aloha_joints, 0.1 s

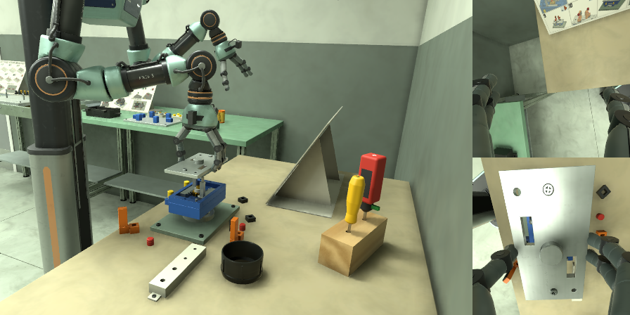R joints -18 3 122 3 -104 31, 311 -246 163, -1 0 -100, 88 -48 -1, 82, tips 0 -50 146, 12 49 147, -12 49 147. L joints 1 10 134 10 -106 53, 463 261 339, 47 0 -88, -62 -71 -33, 126, tips 0 75 145, 12 -74 147, -12 -74 147. Torso joints 937. Base. Camera 298 -1071 418, 12 95 -28, 99 -12 5
[0.012, 0.181, 2.331, 0.167, -1.843, 0.920, 1.00, 0.000, 0.075, 0.145, 0.012, -0.074, 0.147, -0.012, -0.074, 0.147, -0.323, 0.055, 2.129, 0.054, -1.811, 0.534, 0.65, 0.000, -0.050, 0.146, 0.012, 0.049, 0.147, -0.012, 0.049, 0.147, 0.937, 0.000, 0.000, 0.000]

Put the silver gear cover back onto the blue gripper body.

[0.011, 0.180, 2.333, 0.166, -1.842, 0.919, 1.00, 0.000, 0.075, 0.145, 0.012, -0.074, 0.147, -0.012, -0.074, 0.147, -0.318, 0.027, 2.111, 0.027, -1.796, 0.517, 0.53, 0.000, -0.016, 0.140, 0.012, 0.020, 0.144, -0.012, 0.021, 0.144, 0.937, 0.000, 0.000, 0.000]
